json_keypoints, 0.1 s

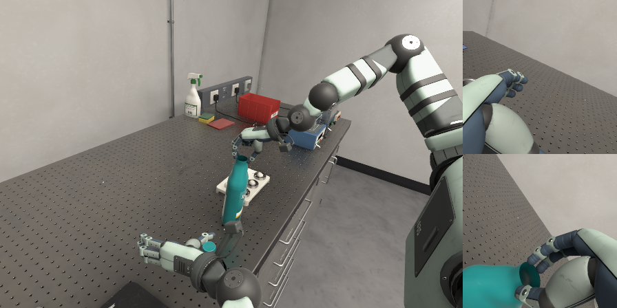R 559 -138 245, 23 4 -97, 95 19 23, 26, tips 13 20 104, 21 58 105, 5 59 105, -8 36 47. L 541 160 192, 61 -72 -34, -77 -64 -1, 81, tips 12 31 89, 18 -110 89, 3 -111 91, -11 -111 88. Camera 263 469 620, 42 -77 -48, -85 -52 9
{"right": {"points": [531.0, -142.5, 361.7, 536.8, -142.3, 239.6, 580.7, -133.8, 250.4], "thumb": [12.9, 19.8, 104.2], "index": [21.1, 57.9, 105.4], "middle": [5.3, 58.9, 104.9], "ring": [-8.4, 36.0, 47.0]}, "left": {"points": [467.9, 245.9, 232.3, 502.3, 127.2, 191.7, 579.3, 191.9, 192.4], "thumb": [12.4, 31.5, 89.1], "index": [17.7, -110.3, 89.2], "middle": [3.2, -110.6, 91.1], "ring": [-10.7, -110.6, 87.9]}}

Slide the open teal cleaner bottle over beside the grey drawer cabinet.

{"right": {"points": [525.4, -144.9, 358.2, 538.3, -143.3, 238.0, 567.8, -137.5, 245.2], "thumb": [17.3, 50.9, 92.1], "index": [17.9, 40.0, 99.4], "middle": [5.0, 45.9, 99.8], "ring": [-8.4, 35.7, 47.1]}, "left": {"points": [467.6, 246.1, 232.2, 502.0, 127.3, 191.7, 579.0, 192.1, 192.3], "thumb": [12.5, 31.5, 89.0], "middle": [3.3, -110.6, 91.1], "ring": [-10.6, -110.6, 87.8]}}
